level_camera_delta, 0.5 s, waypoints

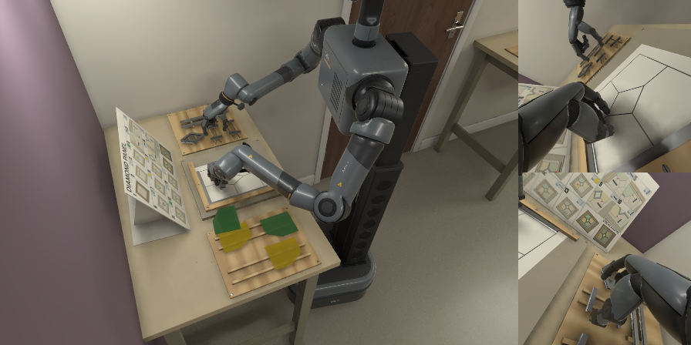R -185 1006 1183, -1 100 0, -97 -1 -26, 41, tips 17 7 123, 27 85 125, 6 44 75, -13 40 67. L -145 1036 911, -11 99 -2, 38 3 -92, 12, tips 17 -31 124, 25 -67 125, 6 -53 125, -13 -40 67. Base. Camera 1061, 0 73 68, 100 0 0

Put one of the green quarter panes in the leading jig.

R500500500500500500501t500500500i500500500m500500500r500500500 L500500500500500500488t500491500i500509500m500502500r500500500 B500500500
